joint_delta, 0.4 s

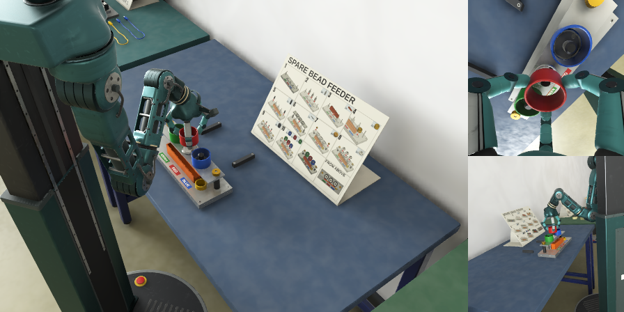R joints -88 5 131 -22 -100 -157, 133 329 131, 0 0 -100, -59 -80 0, 53, tips 0 -35 144, 30 17 142, -30 18 143. Torso joints 721. Base. Camera 602 -671 1078, -22 69 -69, 96 30 -1

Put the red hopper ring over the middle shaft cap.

R500499496502503501485t500511496i492493497m509492496 B500500500
